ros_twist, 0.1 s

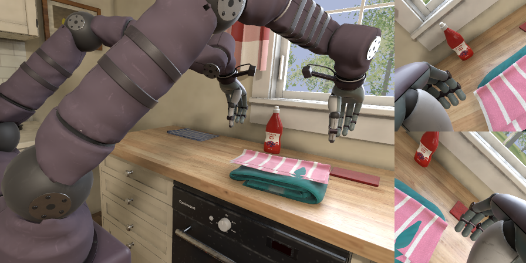R 670 -453 197, 4 0 -100, 99 14 4, 61, tips 15 4 140, 21 79 140, 4 80 140, -13 80 136, -27 83 121. L 629 -168 198, 5 0 -100, -99 -14 -5, 60, tips 15 -5 139, 21 -79 140, 4 -79 140, -12 -80 136, -27 -83 121. Camera -65 -566 326, 76 62 -21, 64 -77 4

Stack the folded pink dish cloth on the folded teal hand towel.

right_twist: {linear: {x: -0.019, y: -0.006, z: 0.006}, angular: {x: 0.02, y: 0.04, z: 0.00}}
right_gripper: {position: 0.060}
right_thumb: {thumb_x: 0.000, thumb_y: 0.000, thumb_z: 0.000}
right_index: {index_x: 0.000, index_y: 0.000, index_z: 0.000}
right_middle: {middle_x: 0.000, middle_y: 0.000, middle_z: 0.000}
right_ring: {ring_x: 0.000, ring_y: 0.000, ring_z: 0.000}
right_little: {little_x: 0.000, little_y: 0.000, little_z: 0.000}
left_twist: {linear: {x: -0.020, y: 0.001, z: 0.005}, angular: {x: 0.01, y: 0.04, z: 0.00}}
left_gripper: {position: 0.060}
left_thumb: {thumb_x: 0.000, thumb_y: 0.000, thumb_z: 0.000}
left_index: {index_x: 0.000, index_y: 0.000, index_z: 0.000}
left_middle: {middle_x: 0.000, middle_y: 0.000, middle_z: 0.000}
left_ring: {ring_x: 0.000, ring_y: 0.000, ring_z: 0.000}
left_little: {little_x: 0.000, little_y: 0.000, little_z: 0.000}
